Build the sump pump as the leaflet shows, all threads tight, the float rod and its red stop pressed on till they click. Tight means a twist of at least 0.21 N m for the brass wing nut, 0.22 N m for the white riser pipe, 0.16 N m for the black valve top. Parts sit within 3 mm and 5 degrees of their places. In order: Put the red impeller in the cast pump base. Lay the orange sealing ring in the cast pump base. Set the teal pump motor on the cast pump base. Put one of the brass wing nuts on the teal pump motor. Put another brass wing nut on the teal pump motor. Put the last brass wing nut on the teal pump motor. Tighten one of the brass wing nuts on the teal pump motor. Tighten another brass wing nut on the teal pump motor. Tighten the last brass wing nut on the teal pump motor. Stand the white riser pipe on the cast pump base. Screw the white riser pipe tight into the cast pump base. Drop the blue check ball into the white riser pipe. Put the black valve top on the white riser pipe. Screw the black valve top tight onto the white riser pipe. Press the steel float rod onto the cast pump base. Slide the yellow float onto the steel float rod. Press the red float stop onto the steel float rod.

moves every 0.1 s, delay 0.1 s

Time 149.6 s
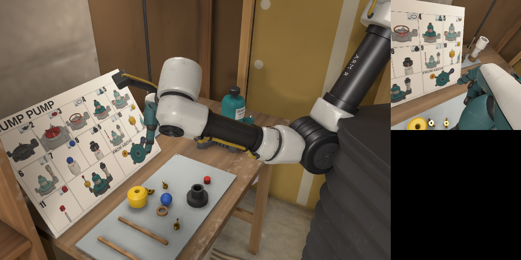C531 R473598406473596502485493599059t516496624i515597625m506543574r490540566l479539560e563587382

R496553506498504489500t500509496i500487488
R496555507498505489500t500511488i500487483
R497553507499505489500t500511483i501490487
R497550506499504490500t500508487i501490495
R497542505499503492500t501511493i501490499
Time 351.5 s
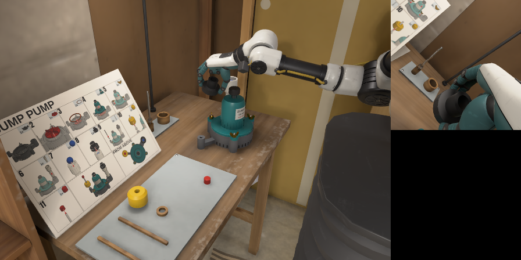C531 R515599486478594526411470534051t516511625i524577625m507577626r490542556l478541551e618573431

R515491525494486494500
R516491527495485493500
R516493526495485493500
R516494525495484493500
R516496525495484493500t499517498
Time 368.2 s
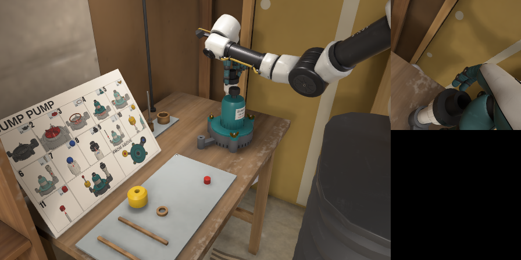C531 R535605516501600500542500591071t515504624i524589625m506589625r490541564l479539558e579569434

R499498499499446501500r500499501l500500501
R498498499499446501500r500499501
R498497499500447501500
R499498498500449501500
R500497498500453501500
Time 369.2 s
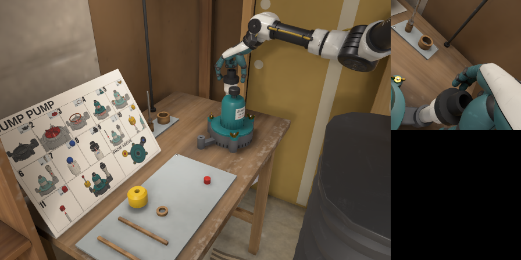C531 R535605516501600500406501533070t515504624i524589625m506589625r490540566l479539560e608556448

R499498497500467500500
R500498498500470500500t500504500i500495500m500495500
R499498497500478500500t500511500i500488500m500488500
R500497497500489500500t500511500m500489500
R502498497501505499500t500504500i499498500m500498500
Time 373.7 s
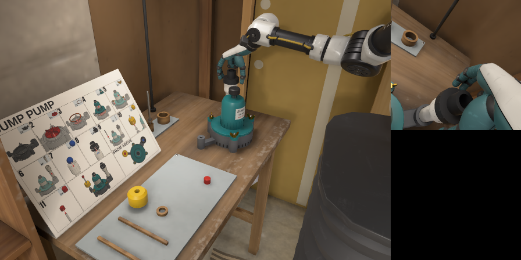C531 R535605516501600500415501553070t515504624i523590625m506589625r490540566l478540559e611559446

R500497499500479501500
hold
R501498499500499500500
Rt500508500i500492500m501492500l501499501
Rt500512500i500488500m501488500
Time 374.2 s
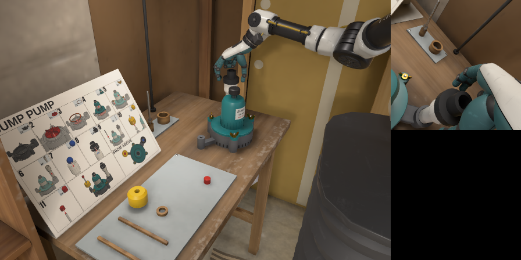C531 R535605516500600500403500523070t515504624i523590625m506589625r490540566l478540559e607556448

Rt500511500i500488500m500488500
Rt500501500m500497500
Rt501515498i500495499m500495498r500501499l500501499
Rt502534493i499487498m499486496r500500497l500500497
Rt504548484i498479495m499479493l501500497
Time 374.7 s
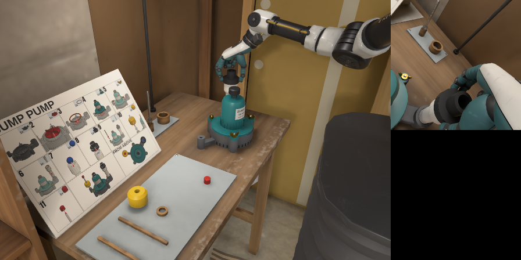C531 R534605516500600500403500523052t515512624i524579625m506579625r490540565l479539559e606556448

Rt504546485r500500497l501500497
Rt505548483i498475494m500475492r500500497
Rr500500497l500500498
Rt505547483r500500497l500500498
Rt505545484i497476495m499477493l500501498
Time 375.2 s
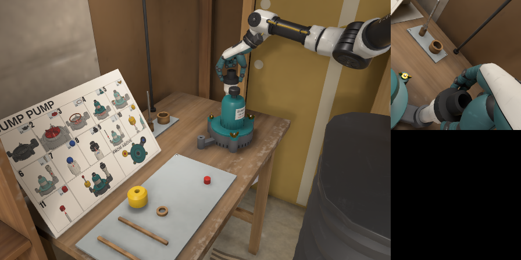C531 R535605516500600500403500524050t515514625i524578625m507578625r490540560l479539555e606556448

Rt504543486i497478495m499479493r500501497l500501498
Rt504539488i498480496m499480494l500501498
R500498498500511500500t504537490i498481497m499481495l500501498
R500498499500526500500t504536490m499482495r500501499
R501498499501536500500i498482496l500501499
R501498499501539500500t503535491r499502499
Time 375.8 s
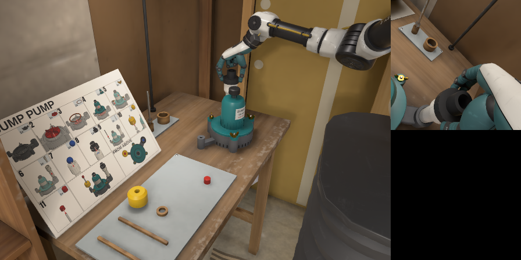C531 R535605516501600499408501538050t515513624i524579626m506578625r490541557l478541551e609557447

R500498499501540500500t503536490m500482495
R500498499500540500500t503537490i498480497m500481495
R501498499500537500500t503538489i498481496
R501498500500532500500
R502498500501529499500
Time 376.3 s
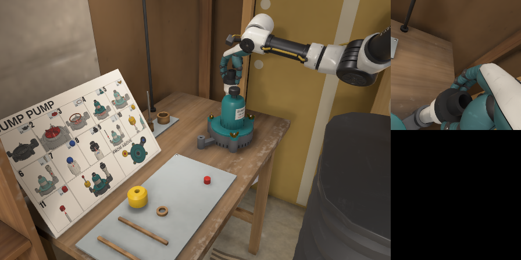C531 R535605516500600499450500587050t513514624i524578625m506579625r490542556l478542551e607566441

R502498500501528499500t507537490
R503498500500528499500
R504498500500528500500t510536491i497483497
R505498500500529499500t515535491i497485497
R506498499500530499500t520534492m497480494
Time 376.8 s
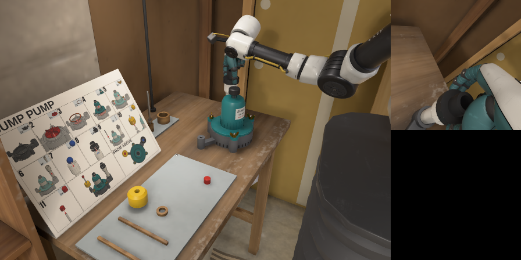C531 R534605516499600500495500600049t504514623i525576625m509580625r490542556l478542551e594571436

R505498499500530499500t522533493i495487498m498482495
R506498498499530499500t524530494m498483495
R501497498500522499500t524530494m499487497
R498498499500512500500t522527495i496487498m499491498
R496498500t520525495i497487497m499495499
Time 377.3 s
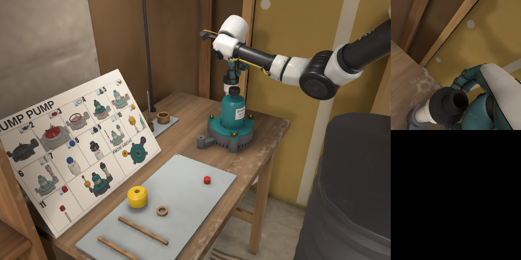C531 R537605516500600500538500593044t507515624i524577626m506572624r490542556l478542551e581570434

Rt519523496m499496499
Rt518522496i498488498m500497499
Rt512514498i499492499m500498499
Rt503503500i500498500m500499500
Rt500498500i500501500m500501500
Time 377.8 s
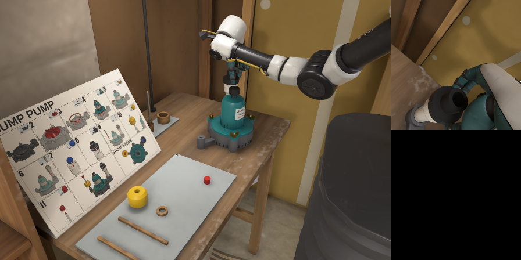C531 R537605516501600500541500591044t508516624i523578625m505572624r490542556l478542551e580570434

Rt502497500i500503500m500503500
Rt504494500i500507500m500508500r500500501l500500501
Rt508486501i501516500m501518501r500500503l500498504
R498498499t510487501i501510500m501519500r500499503l500499503
Rt506494501i501503500m501510500r500498506l501498505
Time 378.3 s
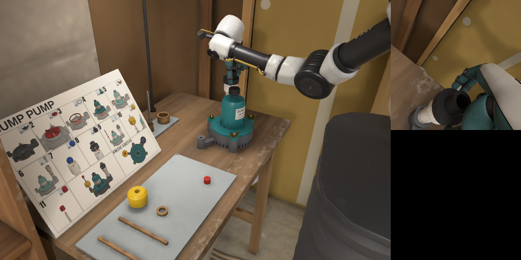C531 R535605516500600500541500591063t509507624i523587626m505583625r490542557l478541552e579569434

Rt502501500m501500500l501500503
Rt500503500m500497500r500500504l500500503
Rr500500502l500500502
Rt500501500r500500502
R500495499t500501500
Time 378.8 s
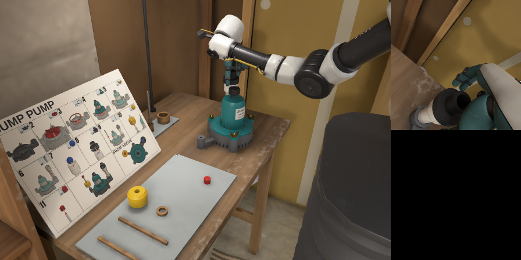C531 R535605516500600500541500591073t515502624i524590626m506591625r490541564l478540558e579569434

R501485498r500500502l501500501
R501473499500499500500r500500501
R501466500500497499500
R501465503499494497500
R502473505499489495500l500499500
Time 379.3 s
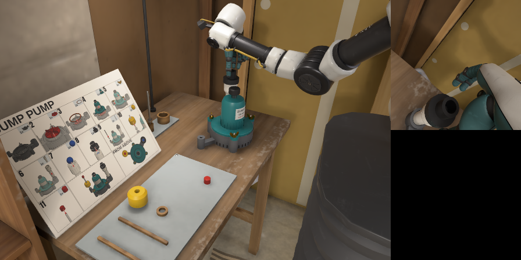C531 R536595517501600500539500592073t515503624i524590626m506591625r490540566l479540559e579568435

R502481506498485494500
R503486507498483494500
R502487507499484495500
R502490505499487495500
R502492503499490496500
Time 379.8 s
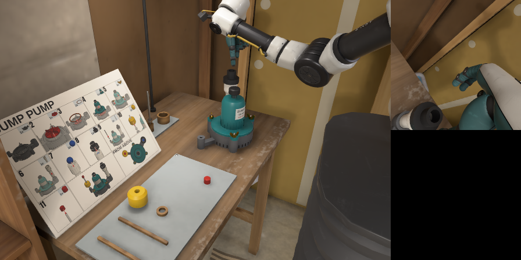C531 R537588521511599499515500599073t515503624i524590626m506591625r490540566l478539559e580564439

R501495501
hold
hold
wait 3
Rt500499500i499501500m500498500
Rt500496500i497506500m499481495
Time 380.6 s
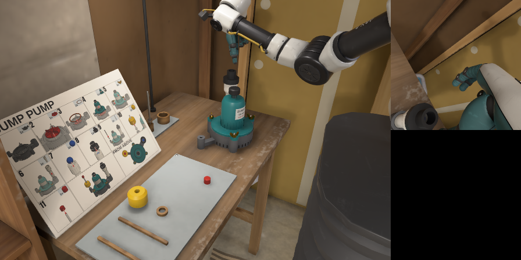C531 R537587522514599498508500600073t515503624i524590626m506590625r490540566l478539559e580563440

Rt500490500i494511499m499463478
Rt500487499i493512498m500461460
Rt500490498i495508498m501476459
Rt500495499m501491475
hold
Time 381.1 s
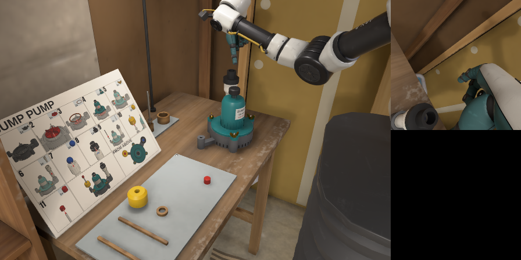C531 R537587522514599498508500600071t515489623i516605624m506545580r490540566l478539559e580563440

Rm500499497
Rm500500498
hold
B500500505
B500500517
B500500534
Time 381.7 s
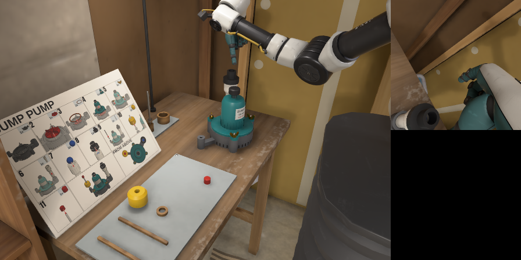C531 R535587521514599499507500600072t515488623i516605624m506544574r490540566l478539559e580563440

B500500549
B501500560
B501500568
B501500574
B500500575
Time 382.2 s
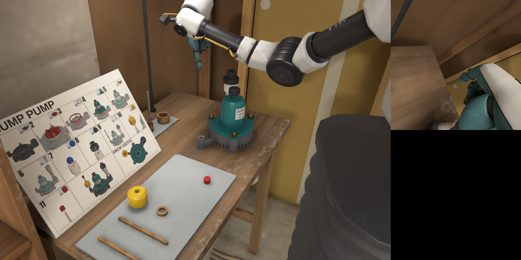C531 R499587508514599501488500599072t515488623i516605624m506544574r490540566l478539559e561563438

B501500571
R502497499 B501500563
B500500552
B500500539
B500500522
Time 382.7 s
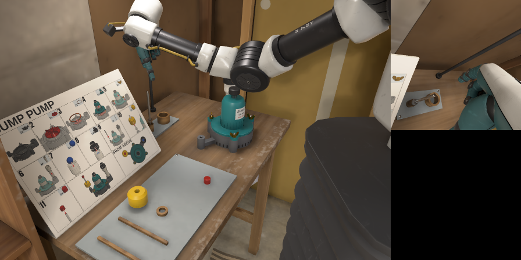C531 R462587484513599504466500594072t515488623i516605624m506544574r490540566l478539559e537563429

hold
hold
hold
hold
hold
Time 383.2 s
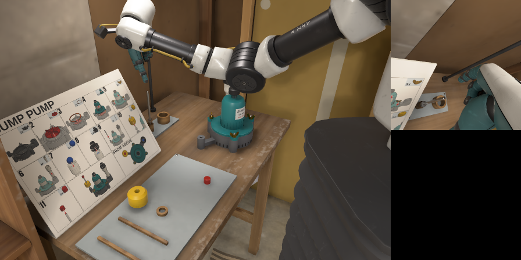C531 R459586481513599505463500593072t515488623i516605624m506544574r490540566l478539559e534563427

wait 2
R501501501501495499500t500501500i499495502
R501506504503491497500t500508502i500486503m500500499r500500499
R501510507504486496500t500504501i500491501m501500500r500499500
R501512507504484495500t500512501i500491499m500500501
R501512508504483495500t500512497i500493493m500500501
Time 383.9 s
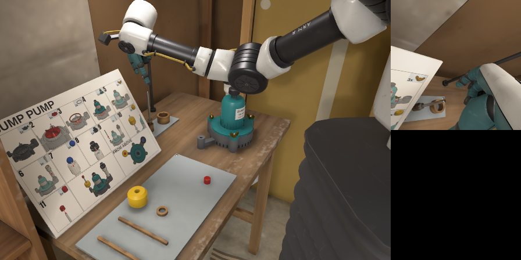C531 R459590483516598510451499587060t515493624i515593626m507544574r490540566l478539559e536563428

R500513508505482495500t500511495
R500512508505482496500t500509490i501491485r500501500
R501513507505482495500t501511485i501491487
R501512507504483495500t501512487i501489491
R501513507504483495500t501512492i501490497
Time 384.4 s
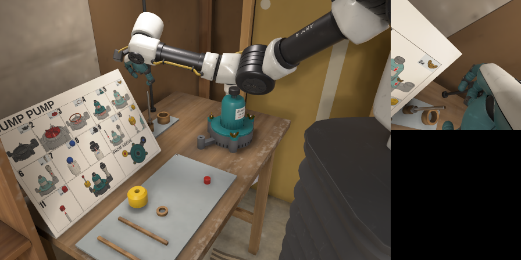C531 R459597488520595524426499568032t516514611i516578609m506544575r490540566l478539559e540565430

R500510506504486497500t500509498i500495500
R501508505503489497500t500503500i500495500
R501503502502493499500
hold
Rt500502500i500499500
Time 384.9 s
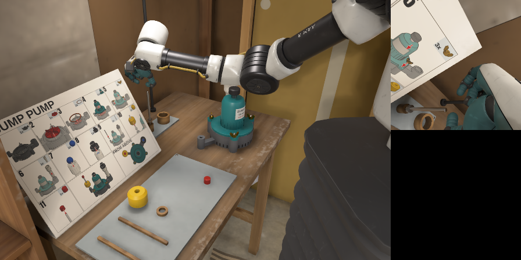C531 R459602491520593532415500552018t517523607i517568608m506544575r490540566l478539559e543566431

Rt500503500
Rt500500499i500498499m500500499
Rt501504498i501494498m500500497r500500498l501501498
Rt500501500i500499500m500500499r500499500l501500500
R500499499i499502501m500500501r500500501l500500501
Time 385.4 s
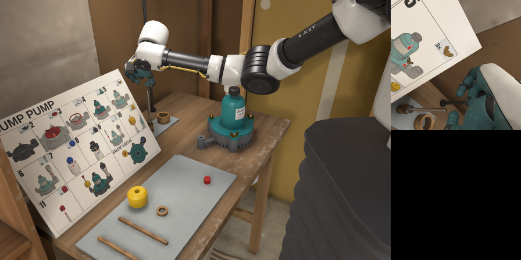C531 R458602491519593532415500552012t517527606i518564607m506544573r490540565l479539558e543566432

Rt500499501i499503501r500500501
hold
Ri500501500
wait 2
R503507502
R505515505500500499500
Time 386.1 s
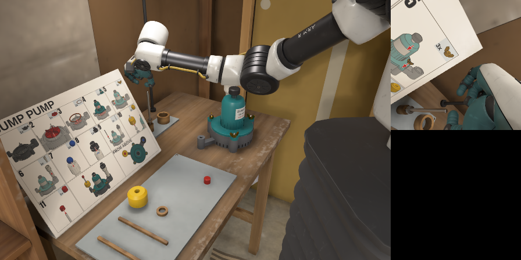C531 R458602491519593532415499552015t517526607i517568608m506544574r490540566l478539560e543566431

R506520506
R505518506
R505517506
R505515505
R504508502
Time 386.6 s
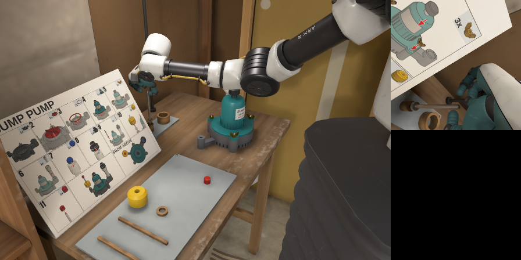C531 R460612495520593532415501552015t517526607i517568608m506544574r490540566l478539560e543567430

hold
R501498499
hold
Rt501505500i501495500
hold
Ri500495500
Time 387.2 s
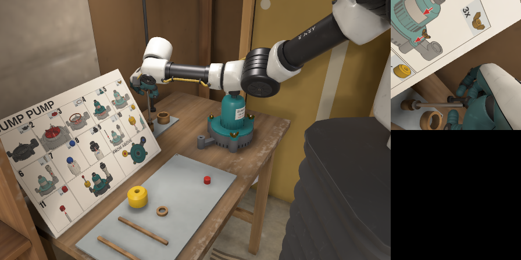C531 R461614495520593532415500552011t517529607i518565608m506544574r490540566l478539560e543567430

Ri500495500
Rt499501500i500495500
Rt500502500i501495500
Rt500503500i501495500
Rt500504500i501495500
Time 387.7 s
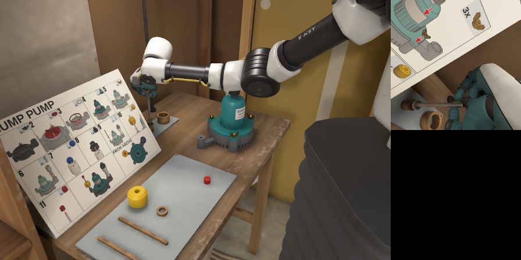C531 R461614495520593532415500552003t518533607i519558608m506544574r490540566l478539560e543567430

Rt500504500i500495500
Ri500496500
Rt500502498i500497498m500500499r500500499l501500499
Rt501506495i502493495m500500497r500500497l501500497
Rt501510493i502490492m500500497
Rm500500497r500500497l501500497
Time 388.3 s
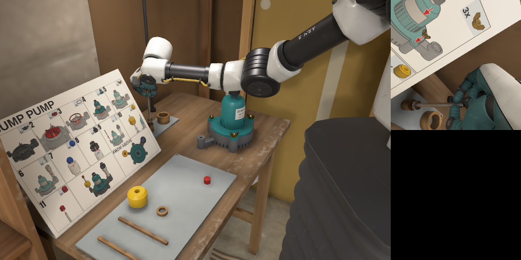C531 R461614495520593532415500552000t518535606i519554608m506544573r490540565l479539558e543567430

Rt500507497i500492496m500500497r500500497
Rt500506498i498494498m500500497r500500497l501501498
Rm500500497r500500497l500500498
Rm500500497l500500498
Ri501494496m500500497r500501497l500500498
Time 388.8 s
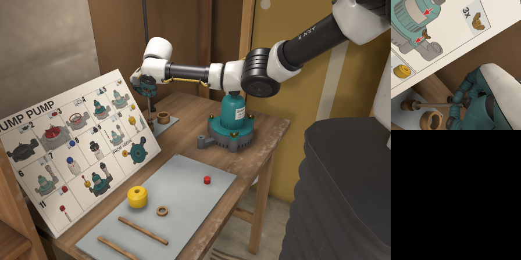C531 R461614495520593532415500552000t518535607i519553609m506544568r490540560l479540554e543567430

hold
R501491499m500501498l500501499
R501480499
R503469499500499500500m500501498r500501499l500501499
R507462497500497500500
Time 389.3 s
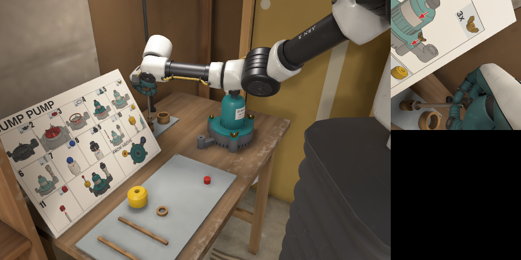C531 R461611495520593532415500552000t518535607i519553609m507544564r490541558l479540552e544567431

R510462495500494500500t501507496i502493495l500501499
R513467494500492500500t501508496i502491494r499501499
R511476495499493500500t501509495i502490493
R507488496t501511495i501489493r500501499
R502496498t501512494i501488492
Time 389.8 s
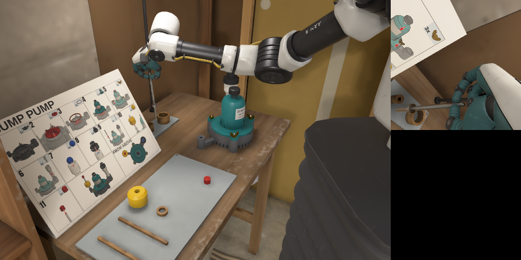C531 R465596494517592534410500544000t518535606i520553608m507545563r490542556l478541551e554562441

Rt501513493i502488491
hold
hold
hold
B499503499
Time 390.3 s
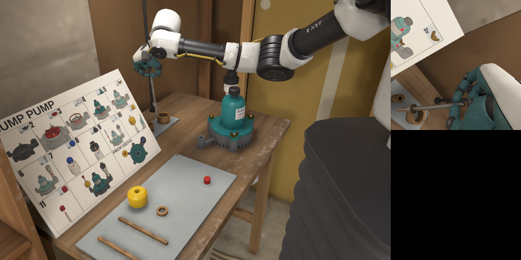C531 R465595494517593533410501543000t518536607i520553609m507545563r490543556l478541551e554562442

B495511494
B491523487
B487535480
B483545475
B481550472
